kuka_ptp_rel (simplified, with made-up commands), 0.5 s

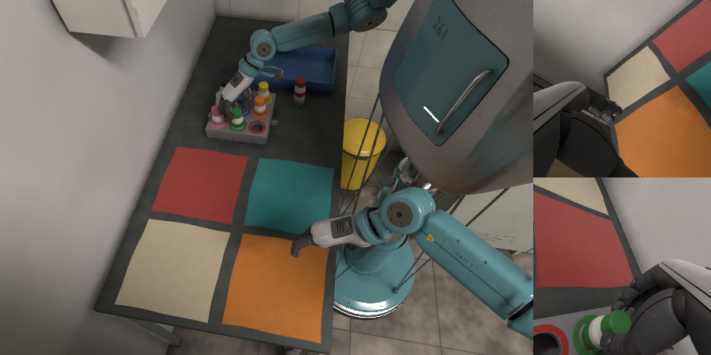R joints 7 25 -6 72 43 -44 -31, 442 -344 104, 0 -2 -100, 94 33 -1, 25, tips 15 26 124, 21 66 125, 4 67 125. L joints 15 47 -61 122 2 -65 61, 334 170 203, 1 0 -100, -98 19 0, 96, tips 15 12 123, 21 -106 124, 4 -106 125. Torso joints 553. Base. Camera 506 400 885, -11 -53 -84, -98 21 0

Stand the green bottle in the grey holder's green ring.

R: GRIP(28.4)
R: SET_thumb({thumb_x -0.7, thumb_y -14.5, thumb_z 3.1})
R: SET_index({index_x 0.4, index_y 8.4, index_z 1.9})
R: SET_middle({middle_x 0.0, middle_y 8.4, middle_z 1.9})
